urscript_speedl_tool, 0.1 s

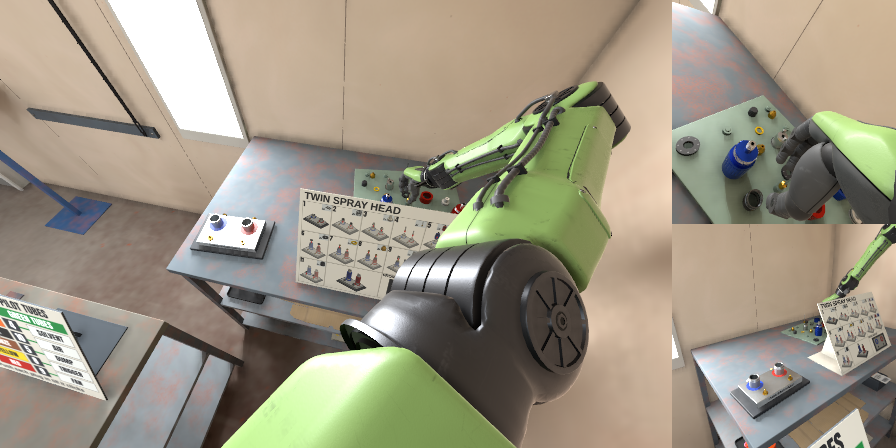R 235 648 573, 0 100 0, -22 0 98, 36, tips 15 21 124, 23 72 125, 6 72 125, -10 40 66. Base. Head -45 55. Camera 1605, 0 82 57, 100 0 0

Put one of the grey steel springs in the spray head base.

speedl(in_tool([0.002, -0.007, 0.083, 0.00, 0.00, 0.00]), a=5)
rq_move(158)
set_thumb([0.000, 0.000, 0.000])
set_index([0.000, 0.000, 0.000])
set_middle([0.000, 0.000, 0.000])
set_ring([0.000, 0.000, 0.000])
set_base([0.000, 0.000, 0.00])
set_head([0.00, 0.00])
